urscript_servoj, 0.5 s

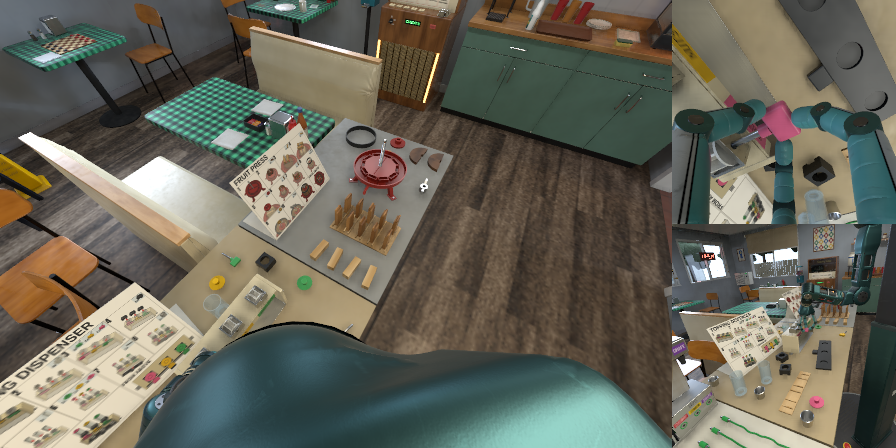R joints -64 -5 113 -42 -105 -103, 262 205 151, 0 -1 -100, -90 44 -1, 32, tips 0 -28 152, 15 8 147, -25 14 152. Torso joints 839. Base. Head -25 55. Camera 95 -31 923, 52 -24 -82, -42 -91 0
servoj([-1.1128, -0.0797, 1.9765, -0.7332, -1.8250, -1.7924])
rq_move(199)
set_thumb([0.000, -0.028, 0.152])
set_index([0.015, 0.008, 0.147])
set_middle([-0.025, 0.014, 0.152])
set_torso([0.839])
set_base([0.000, 0.000, 0.0000])
set_head([-0.4376, 0.9589])

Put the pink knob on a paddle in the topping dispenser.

servoj([-1.0847, -0.0412, 1.9323, -0.7284, -1.8025, -1.8082])
rq_move(224)
set_thumb([-0.001, -0.017, 0.148])
set_index([0.014, 0.005, 0.147])
set_middle([-0.014, 0.002, 0.147])
set_base([0.000, 0.000, 0.0001])
